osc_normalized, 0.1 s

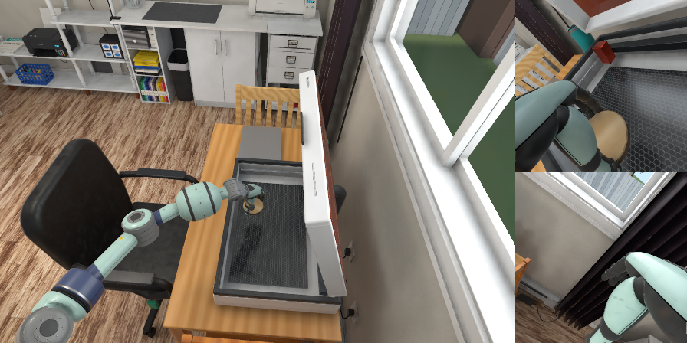R 453 10 625, 0 0 -100, 100 0 0, 96, tips 15 -12 123, 21 106 124, 4 106 125, -13 107 122. L 498 807 145, 1 1 -100, -54 -84 -1, 76, tips 15 -3 125, 21 -94 126, 4 -94 125, -12 -89 121. Camera 540 50 1173, -3 68 -74, 100 7 3

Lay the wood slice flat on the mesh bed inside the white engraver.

[0.000, 0.000, 0.000, 0.000, 0.000, 0.000, -1.00, 0.000, 0.000, 0.000, 0.000, 0.000, 0.000, 0.000, 0.000, 0.000, 0.000, 0.000, 0.000, 0.069, -0.038, -0.102, -0.004, -0.016, -0.015, -0.27, 0.000, 0.000, 0.000, 0.000, 0.000, 0.000, 0.000, 0.000, 0.000, 0.000, 0.000, 0.000]
